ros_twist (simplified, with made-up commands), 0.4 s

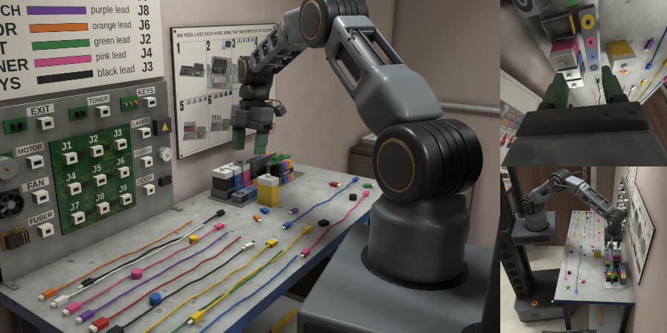R 504 -327 975, 3 15 -99, -98 18 0, 56. Base. Camera 4 690 1301, 42 -85 -32, -90 -44 0

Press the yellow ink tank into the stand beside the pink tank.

twist: {linear: {x: -0.150, y: 0.087, z: -0.034}, angular: {x: -0.33, y: 0.06, z: -0.08}}
gripper: {position: 0.056}
cmd_vel: {linear: {x: 0.000, y: 0.000}, angular: {z: 0.000}}
